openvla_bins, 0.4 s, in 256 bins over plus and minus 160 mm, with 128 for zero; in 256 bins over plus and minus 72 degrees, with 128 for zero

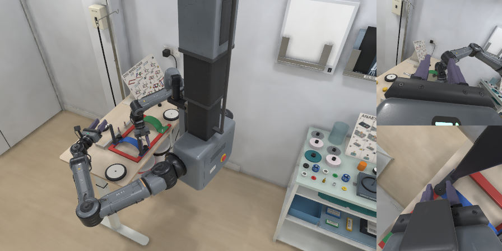R -277 133 1809, 22 95 23, -90 29 -33, 34. L -477 -19 1524, 34 -71 61, 92 11 -38, 43. Base. Camera 2228, -1 -75 -66

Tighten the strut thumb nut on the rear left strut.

127 128 128 128 115 117 65 128 128 128 128 128 128 118 128 128 128
